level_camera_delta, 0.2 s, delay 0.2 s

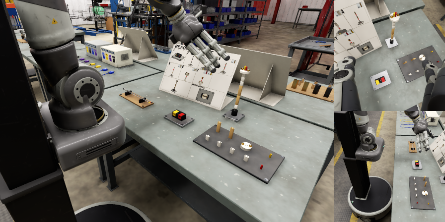R 147 192 776, 59 77 24, 35 2 -94, 152, tips 0 -93 176, 30 123 158, 0 90 178, -30 123 158. Camera 504, 1 50 87, 100 -2 0

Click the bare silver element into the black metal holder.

R461500586506469489500t500500500i500501499m500500500r500501499
